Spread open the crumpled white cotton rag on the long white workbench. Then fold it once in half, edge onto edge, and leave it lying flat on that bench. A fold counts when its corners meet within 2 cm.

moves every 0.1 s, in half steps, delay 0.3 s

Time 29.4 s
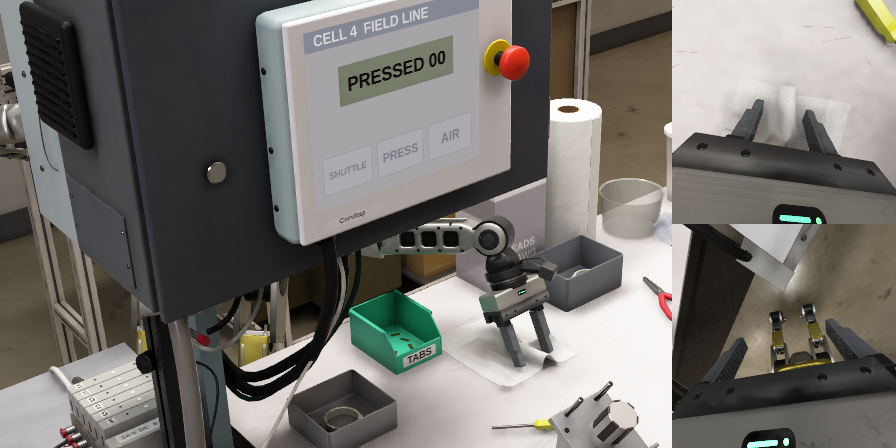C526 R397703692500600500401500517110e329664711 L569753637527589463420500440057e488711686

L516502498498512500500
L516502498498512500500
L514502496500508500500
L510500497500506502500
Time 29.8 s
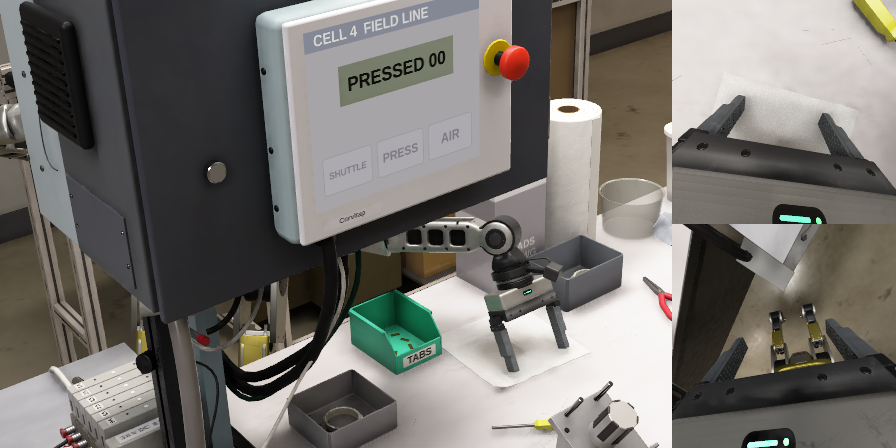C526 R397703692500600500401500517110e329664711 L571753636525589462416500445103e492710687

L506490497
L500476502
L486456512502498500500e477476483
L473442524506498501500
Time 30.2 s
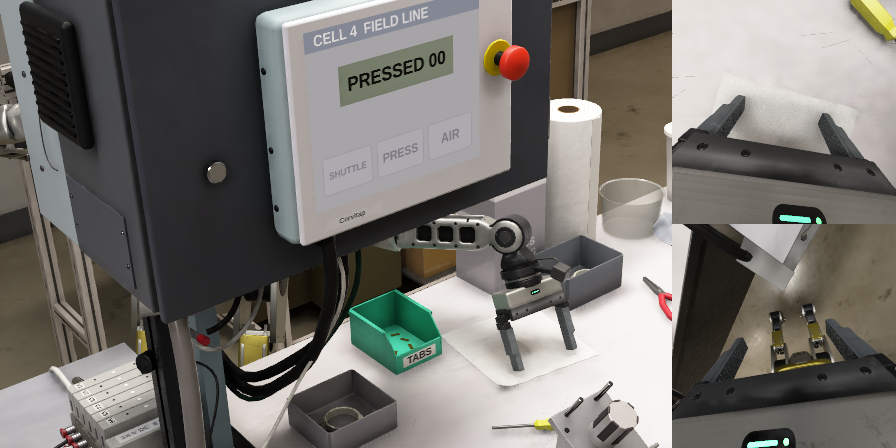C526 R397703692500600500401500517110e329664711 L573752636522589461413499450103e497709690

L457444540509498505500
L449454553513496506500
L441458557515496506500
L439458557515496506500
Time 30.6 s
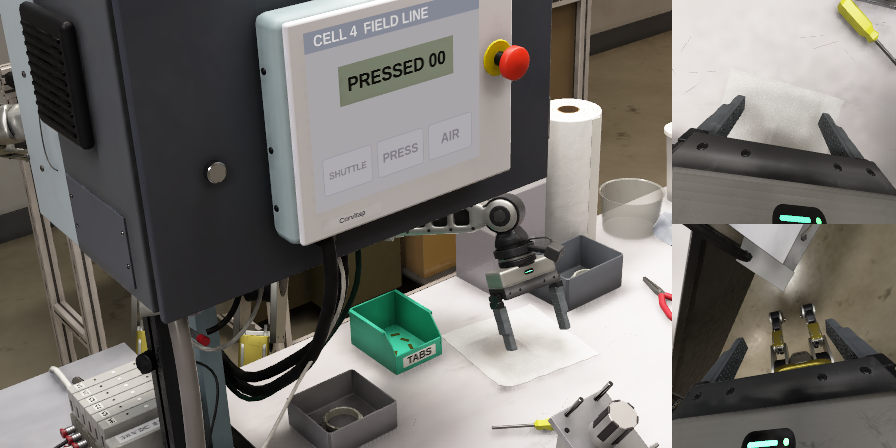C526 R397703692500600500401500517110e329664711 L570742640522590463414500450103e493704687

L441458557513496506500
L445460554513496506500
L455470542511496505500e467490492
L470480528508496503500e475480493
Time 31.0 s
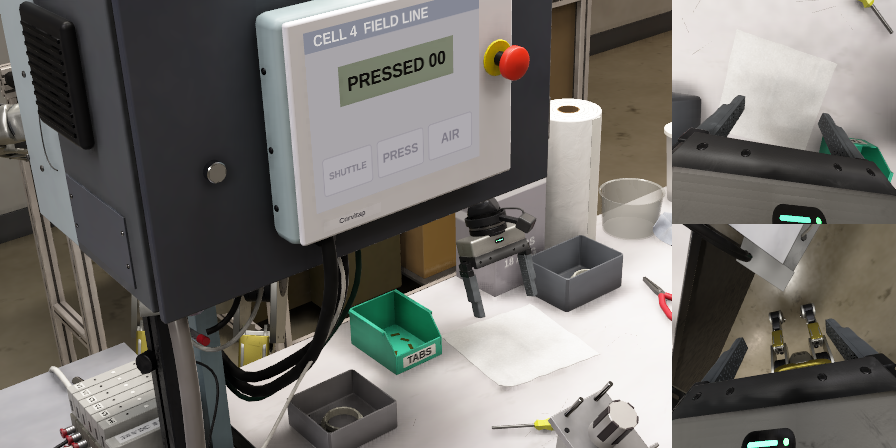C526 R397703692500600500401500517110e329664711 L557733652519594473415502447103e481703683

L484490514
L495498505502500502500
hold
hold
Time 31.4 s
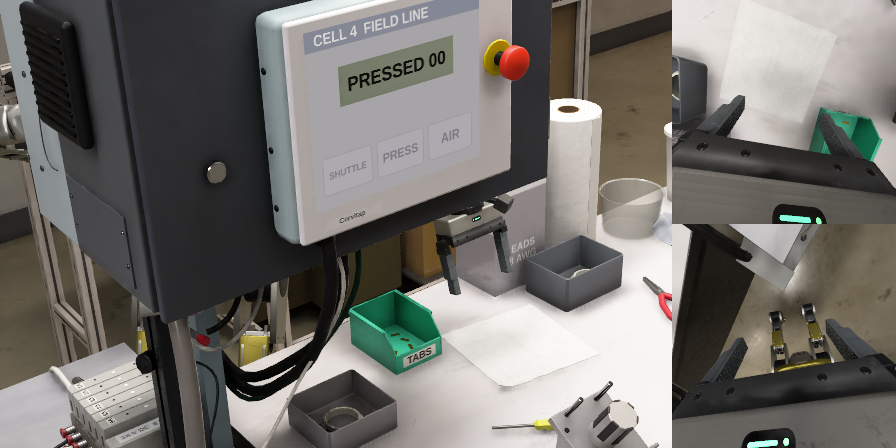C526 R397703692500600500401500517110e329665711 L549727660517596479417503445103e473700681

L504506485500502500460
L508514467498506500460
L512526442496508499460
L516536423494510499461
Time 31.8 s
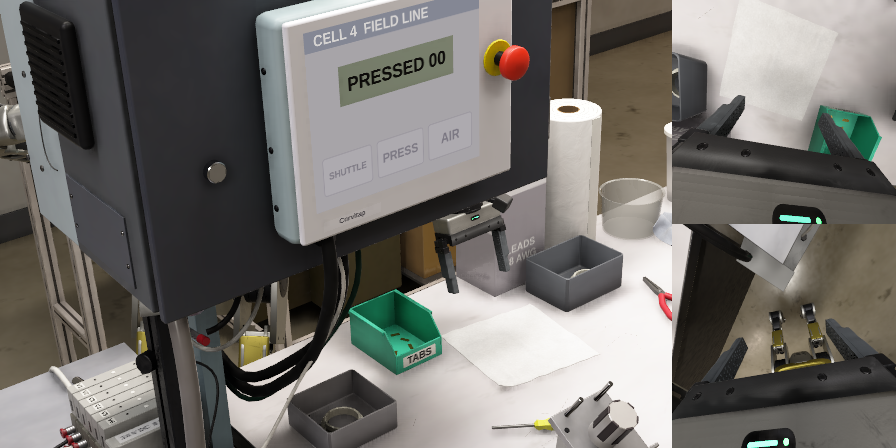C526 R397703692500600500401500517110e329665711 L548727660517596480416503445102e473700681

L516540413494512499500
L518540411492512499500
L518538411492514497500
L516540413494512497500
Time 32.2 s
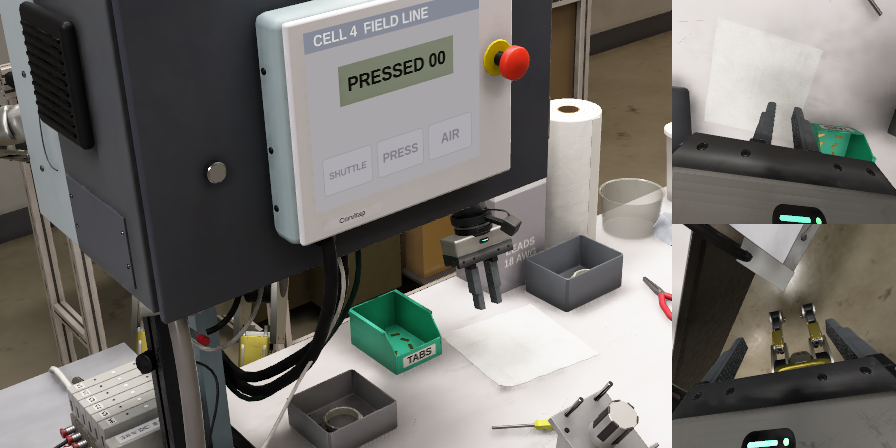C526 R397703692500600500401500517110e329665711 L551733646515596476413501451024e476701681

L510546426494508499500
L504550441494506499500
L501548460
L498542474
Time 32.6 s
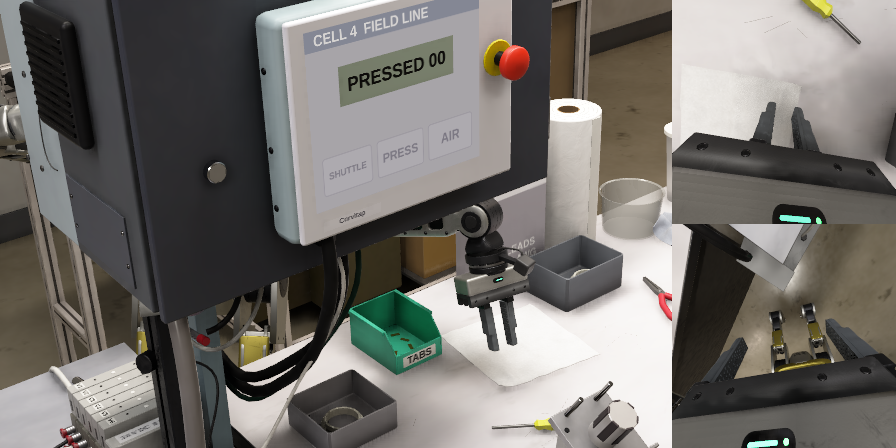C526 R397703692500600500401500517110e329665711 L555742627514595471409501459024e487701685

L498528486
L499516496
L500506500500500500500
L500504500
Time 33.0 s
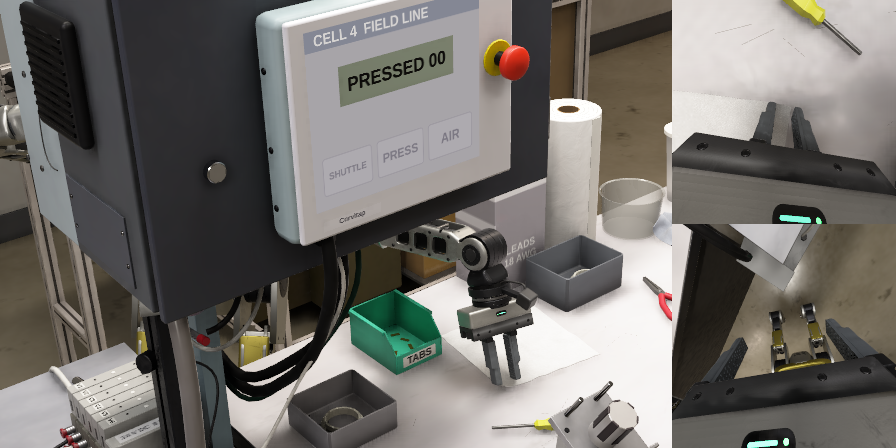C526 R397703692500600500401500517110e329665711 L554752620514594469408500461024e497703689

hold
hold
L500504500500500500476
hold
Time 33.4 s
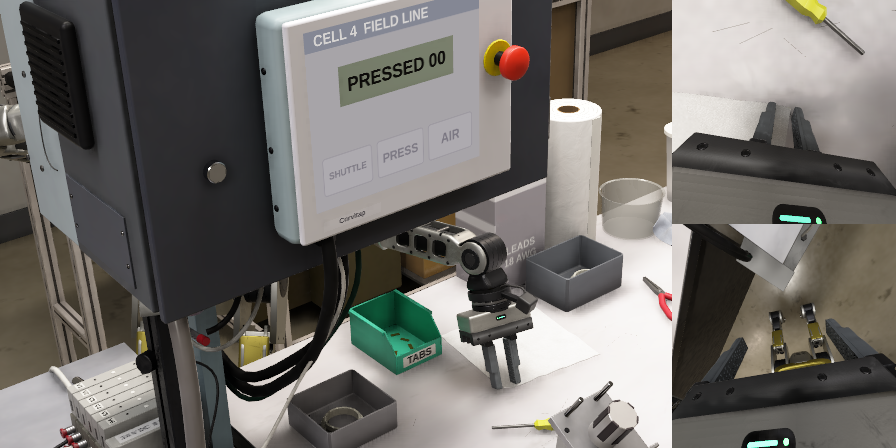C526 R397703692500600500401500517110e329665711 L554753619514594468408500461024e497704689

hold
L500504500
L502498502
L507490505498498500500
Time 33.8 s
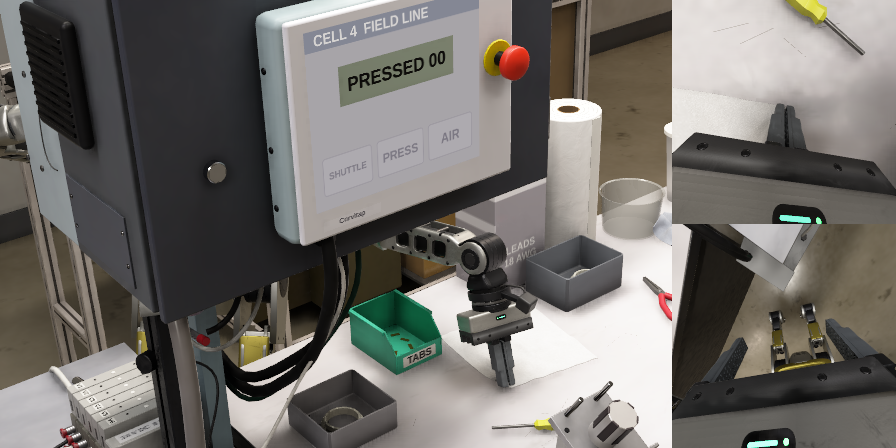C526 R397703692500600500401500517110e329665711 L554753619514594468408500461002e497704689

L514472510496494499500
L518454516494490497500
L527446521493486493500
L532446524491484493500e478478487
L536444527491484493500e483476490
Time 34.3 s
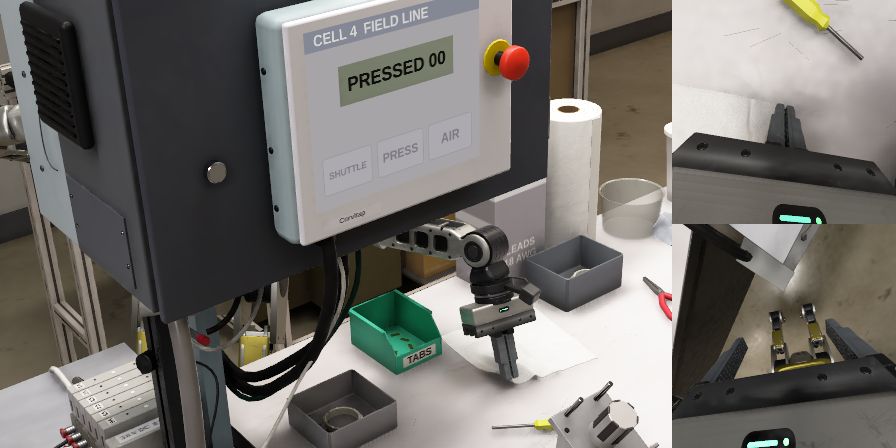C526 R397703692500600500401500517110e329665711 L556749621516593466409500458002e495703688

L539444531491482491500
L543448532491482491500
L545452532489482491500
L547454536489482491500
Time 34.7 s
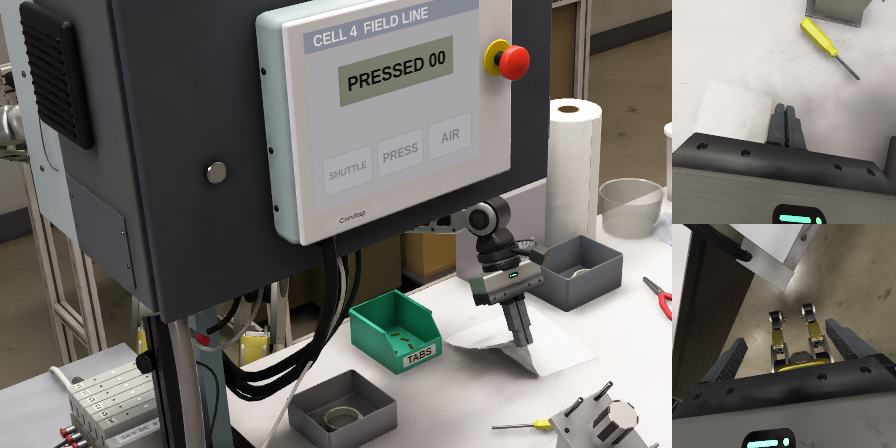C526 R397703692500600500401500517110e329665711 L564736627525589463415501447002e491700686

L548456538490482489500
L543464532493484491500
L531474522493488493500
L518486514495492497500
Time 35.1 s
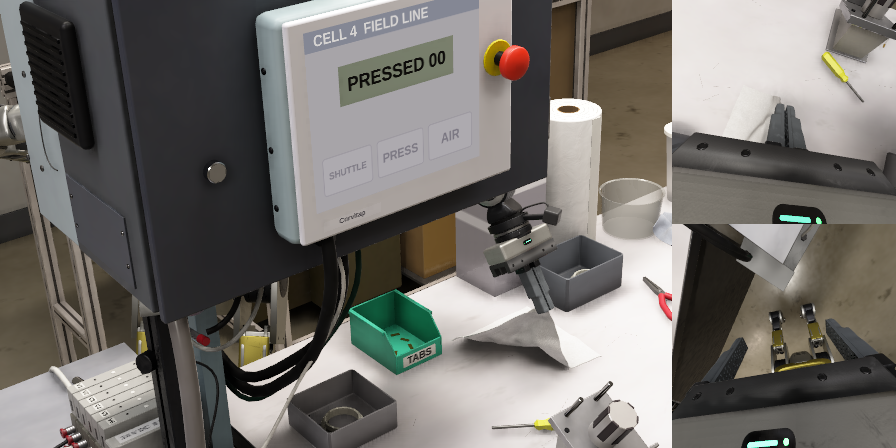C526 R397703692500600500401500517110e329665711 L574726634536584460423502436002e490697686

L507494507
hold
hold
hold
